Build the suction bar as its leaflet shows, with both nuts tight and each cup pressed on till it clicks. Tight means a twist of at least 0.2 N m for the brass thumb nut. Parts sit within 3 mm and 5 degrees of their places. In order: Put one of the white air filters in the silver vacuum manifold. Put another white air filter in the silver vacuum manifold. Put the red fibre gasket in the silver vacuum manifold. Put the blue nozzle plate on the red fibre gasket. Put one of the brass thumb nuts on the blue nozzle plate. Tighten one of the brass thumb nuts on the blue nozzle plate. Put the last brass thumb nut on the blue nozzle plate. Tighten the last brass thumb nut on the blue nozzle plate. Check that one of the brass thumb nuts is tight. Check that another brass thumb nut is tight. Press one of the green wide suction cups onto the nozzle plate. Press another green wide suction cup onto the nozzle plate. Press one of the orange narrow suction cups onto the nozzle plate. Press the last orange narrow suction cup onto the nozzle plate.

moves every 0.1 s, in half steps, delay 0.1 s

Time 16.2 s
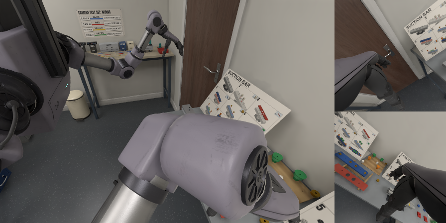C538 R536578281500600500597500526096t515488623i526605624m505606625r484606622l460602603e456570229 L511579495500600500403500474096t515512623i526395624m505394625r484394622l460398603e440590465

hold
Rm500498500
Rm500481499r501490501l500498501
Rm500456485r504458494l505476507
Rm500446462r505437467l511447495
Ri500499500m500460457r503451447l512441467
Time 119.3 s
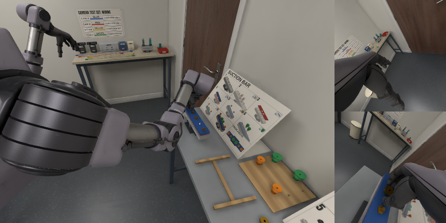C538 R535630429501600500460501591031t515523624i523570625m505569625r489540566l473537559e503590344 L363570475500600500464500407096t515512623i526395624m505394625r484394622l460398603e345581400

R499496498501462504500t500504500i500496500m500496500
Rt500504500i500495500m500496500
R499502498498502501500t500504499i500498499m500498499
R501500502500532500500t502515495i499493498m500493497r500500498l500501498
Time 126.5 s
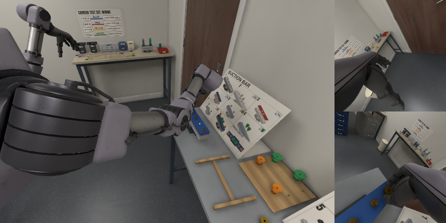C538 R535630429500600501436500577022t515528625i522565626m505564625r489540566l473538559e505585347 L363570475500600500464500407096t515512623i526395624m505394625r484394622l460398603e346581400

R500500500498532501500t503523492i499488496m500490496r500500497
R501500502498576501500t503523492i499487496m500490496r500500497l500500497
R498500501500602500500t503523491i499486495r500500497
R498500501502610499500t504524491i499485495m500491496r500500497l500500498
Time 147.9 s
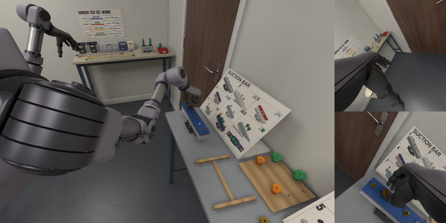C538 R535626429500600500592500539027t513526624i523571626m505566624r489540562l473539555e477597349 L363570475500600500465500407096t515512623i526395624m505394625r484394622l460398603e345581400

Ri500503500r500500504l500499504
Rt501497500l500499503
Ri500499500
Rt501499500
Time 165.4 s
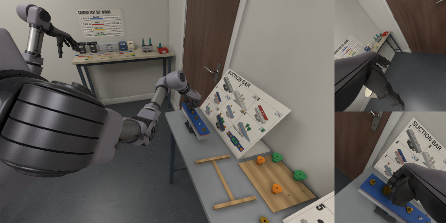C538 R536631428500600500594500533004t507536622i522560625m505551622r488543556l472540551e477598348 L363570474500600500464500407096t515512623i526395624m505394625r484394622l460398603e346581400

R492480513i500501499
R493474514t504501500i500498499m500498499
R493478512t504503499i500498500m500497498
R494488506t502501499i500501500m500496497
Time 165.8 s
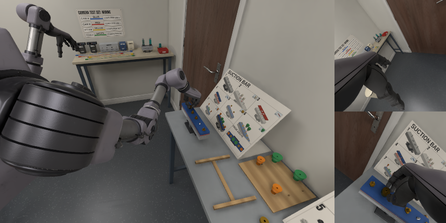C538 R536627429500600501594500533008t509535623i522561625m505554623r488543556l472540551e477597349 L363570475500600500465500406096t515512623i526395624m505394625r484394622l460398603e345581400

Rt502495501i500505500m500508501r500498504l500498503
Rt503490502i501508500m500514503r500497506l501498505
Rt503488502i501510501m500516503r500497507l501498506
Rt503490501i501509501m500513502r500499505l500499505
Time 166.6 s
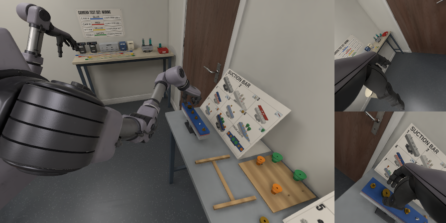C538 R535626429500600500594500533037t515521624i523573625m505573625r489540566l473538559e477596349 L363570475500600500464500407096t515512623i526395624m505394625r484394622l460398603e346581400

R514482471500476500500
R521478459500466500500
R525478459500464500500
R525480459501464502500
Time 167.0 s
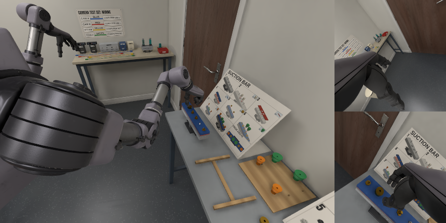C538 R538622423500600501586500551038t515521624i523573625m505573625r489540566l473538559e481602342 L363570475500600500464500407096t515512623i526395624m505394625r484394622l460398603e345581400

R524484460501464502500
R525488459501464502500
R528492459502464503500
R528496459502464503500
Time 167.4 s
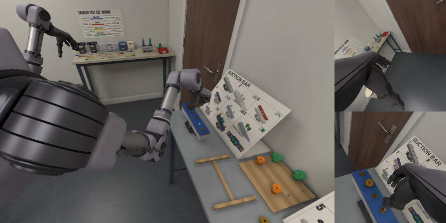C538 R544619414499600501569500572038t515521624i523573625m505573625r489540566l473538559e491606332 L363570475500600500464500407096t515512623i526395624m505394625r484394622l460398603e345581400

R530498458502464503500
R530502456502464503500
R532504454502464503500
R534506453502464503500
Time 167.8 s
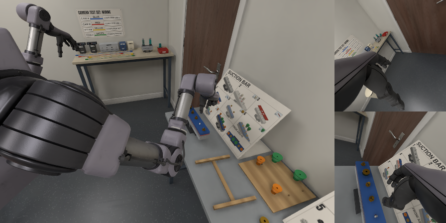C538 R550619405497600502546499589038t515521624i523573625m505573625r489540566l473538559e506606318 L363570475500600500464500407096t515512623i526395624m505394625r484394622l460398603e345581400

R532510454502466503500
R532514450502466503500
R534516446502466503500
R534518446501466504500
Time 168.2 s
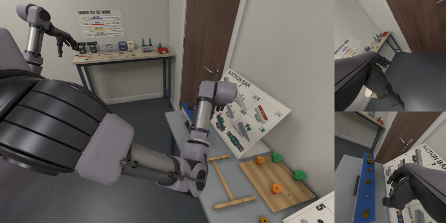C538 R557621395495600502521499598038t515521624i523573625m505573625r489540566l473538559e521601302 L363570475500600500464500407096t515512623i526395624m505394625r484394622l460398603e345581400

R534520446501464504500t500499500
R533520442502466503500
R534522439501466502500
R533524434499464503500
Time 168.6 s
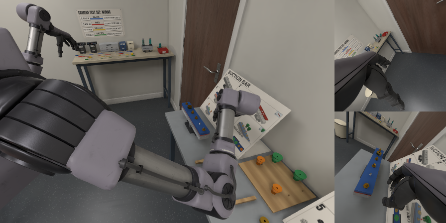C538 R563625384493600501497499600038t515520624i523573625m505573625r489540566l473538559e529595291 L363570475500600500464500407096t515512623i526395624m505394625r484394622l460398603e345581400

R530522434499466503500
R528522431501466502500
R528524426500464500500
R526522427500464500500
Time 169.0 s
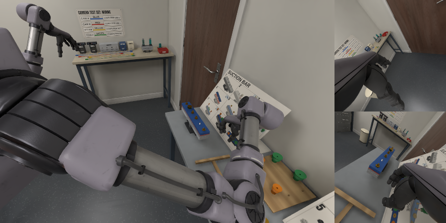C538 R571630367492600499467498594039t515520624i523573625m505573625r489540566l473538559e537584280 L363570475500600500464500407096t515512623i526395624m505394625r484394622l460398603e345581400

R524522424500464500500
R523522420499464498500
R522520418499464498500
R519518420501464497500
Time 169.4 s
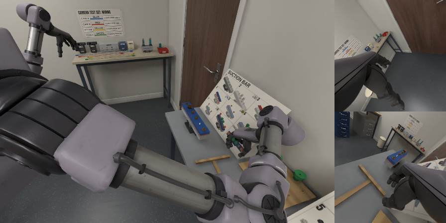C538 R576635350493600497443498582039t515520624i523573625m505573625r489540566l473538559e540578276 L363570475500600500464500407096t515512623i526395624m505394625r484394622l460398603e345581400

R516516417501464497500
R515514415501464497500
R514514416502464499500
R512512417502464499500
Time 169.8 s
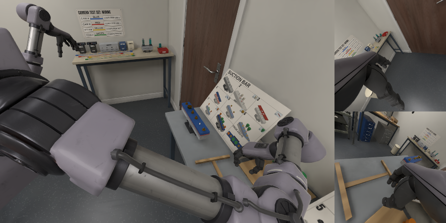C538 R580639332496600497423499563039t515520624i523573625m505573625r489540566l473538559e541574272 L363570475500600500464500407096t515512623i526395624m505394625r484394622l460398603e345581400

R510510421501464497500
R508506422501464497500
R508504425502464499500
R507504431500464500500
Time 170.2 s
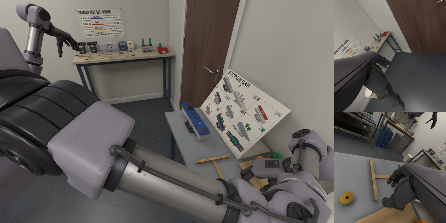C538 R582640314499600499408499540039t515520624i523573625m505573625r489540566l473538559e542570268 L363570475500600500464500407096t515512623i526395624m505394625r484394622l460398603e345581400

R504504435499464498500
R504502442501466497500
R505500446502466499500
R507498457500470500500
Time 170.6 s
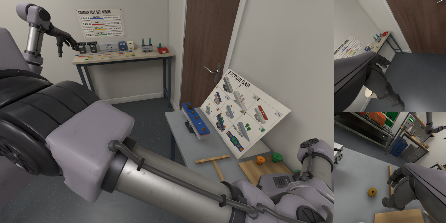C538 R584641300500600499401500514039t515520624i523573625m505573625r489540566l473538559e543567265 L363570475500600500464500407096t515512623i526395624m505394625r484394622l460398603e345581400

R507500464500478500500
R506500479500488500500
R502500492
hold
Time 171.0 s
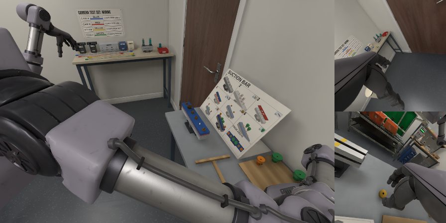C538 R585641294500600500400500500039t515520624i523573625m505573625r489540566l473538559e543566264 L363570475500600500464500407096t515512623i526395624m505394625r484394622l460398603e345581400

hold
R497516502
R493532504
R492538506
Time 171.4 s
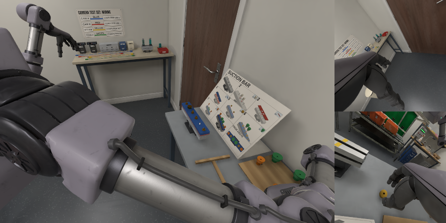C538 R585643294500600500400500500039t515520624i523573625m505573625r489540566l473538559e542570265 L363570475500600500464500407096t515512623i526395624m505394625r484394622l460398603e346581400

R495536503
R498532501
R500524500
R500514500
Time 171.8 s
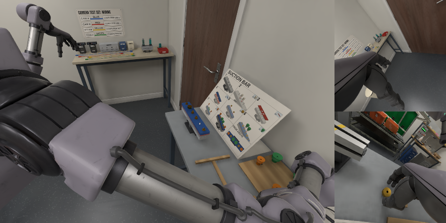C538 R583651295500600500400500500039t515520624i523573625m505573625r489540566l473538559e540576269 L363570475500600500464500407096t515512623i526395624m505394625r484394622l460398603e346581400

hold
hold
Rt500502500i500499500m500498500
Rt500505500i500495500m500495500
Rt500508500i499492500m500492500
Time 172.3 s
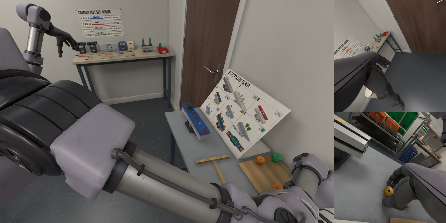C538 R584652295500600500400500500037t515521624i523573625m505572625r489540566l473538559e539577269 L363570475500600500464500407096t515512623i526395624m505394625r484394622l460398603e346581400

Rt500510500i499490500m500490500
Rt500510500i500495500m500495500
Rt500503500i500497500m500495500
Rt501502499i500497499m500498499
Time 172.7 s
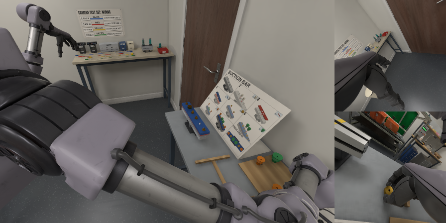C538 R584652295500600500400500500021t515529625i522565626m505564626r489540566l473538559e539576269 L363570475500600500464500407096t515512623i526395624m505394625r484394622l460398603e346581400

Rt501507498i500494499m500495498r500500498l500500498
Rt502513496i499492498m500494497r500500497
Rt501514496r500500497l500500497
Rt501515496i499492498m500493498r500500497
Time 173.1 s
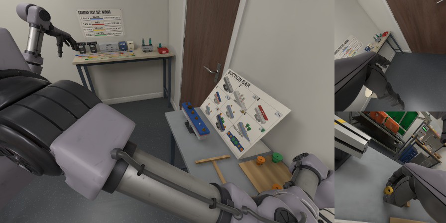C538 R584652295500600500400500500019t515529624i522564626m505562625r489540563l473538558e539576269 L363570475500600500464500407096t515512623i526395624m505394625r484394622l460398603e346581400

Ri499491497r500500497l500500498
Rr500500497l500500498
Rr500501497l500500498
hold
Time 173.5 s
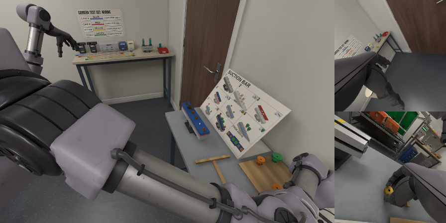C538 R583652295500600500400500500018t514529624i522563625m505562625r489540560l473538555e539576269 L363570475500600500464500407096t515512623i526395624m505394625r484394622l460398603e346581400

R500498500t502515496i499492498r500501498l500501498
R500488500
R499478503500502500500r500501498l500501498
R497470514501508502500
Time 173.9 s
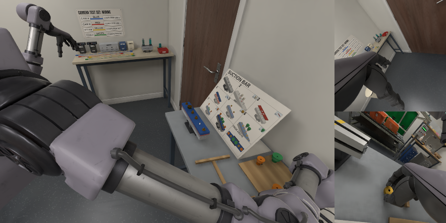C538 R583650295500600500400500500018t514529624i522564626m505562626r488541557l473539553e540574268 L363570475500600500464500407096t515512623i526395624m505394625r484394622l460398603e346581400

R488468529502516503500
R479470555503520505500r500501499l500501499
R472472577504520509500
R466472590505518511500
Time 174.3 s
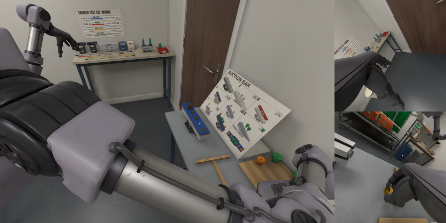C538 R580644304497600501401497512018t514529624i522564626m505562626r488543556l472539551e542570266 L363570475500600500464500407096t515512623i526395624m505394625r484394622l460398603e346581400

R464474594507516510500
R465476595506516508500
R464474594506516508500
R464472597507516507500
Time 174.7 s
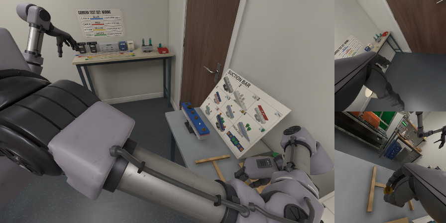C538 R572638325491599505403490524018t514529624i522564626m505562626r488543555l472540551e541574271 L363570475500600500464500407096t515512623i526395624m505394625r484394622l460398603e346581400

R462470595506518506500
R462468595505518504500
R461466593504516502500
R459462593500516500500
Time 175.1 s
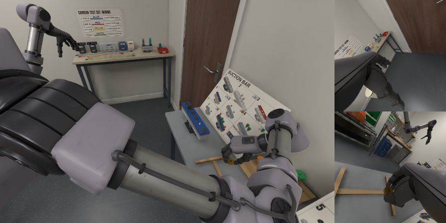C538 R563631345488599510408486536018t514529624i522564626m505562626r488543555l472540551e540579277 L363570475500600500464500407096t515512623i526395624m505394625r484394622l460398603e346581400

R460462592498518497500
R459462593497520495500
R457462594494520494500
R459468593491520494500t503514496
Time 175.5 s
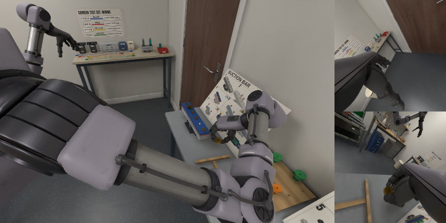C538 R554623366492599508413489549018t514529624i522564626m505562626r488543555l472540551e536586288 L363570475500600500464500407096t515512623i526395624m505394625r484394622l460398603e346581400

R461476596490522492500
R464496594490520492500
R469512590493514493500
R479526569494508494500
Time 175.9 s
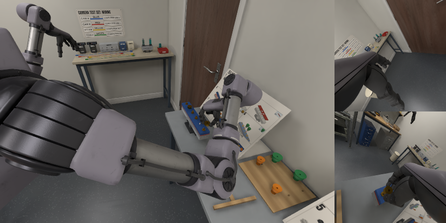C538 R546620386498600502421497562018t515529624i522564626m505561625r488543555l472540551e525595311 L363570475500600500464500407096t515512623i526395624m505394625r484394622l460398603e346581400

R491530547
R497522524
hold
hold
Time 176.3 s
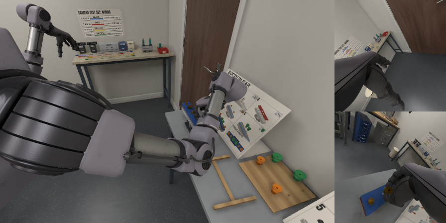C538 R544624395499600499423500564018t515529624i522564626m505561625r488543555l472540551e520596319 L363570475500600500464500407096t515512623i526395624m505394625r484394622l460398603e346581400

hold
hold
hold
R500502500
R499508503502498499500
